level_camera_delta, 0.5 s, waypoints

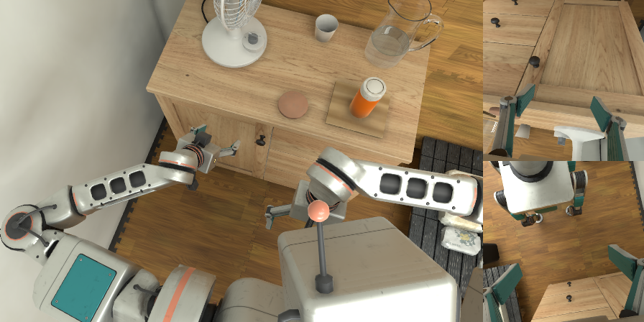R 134 820 99, -9 96 -27, -95 0 30, 144. L -72 939 396, 31 74 60, -89 0 45, 101. Camera 1264, -1 95 32, 100 1 0

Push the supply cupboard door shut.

done
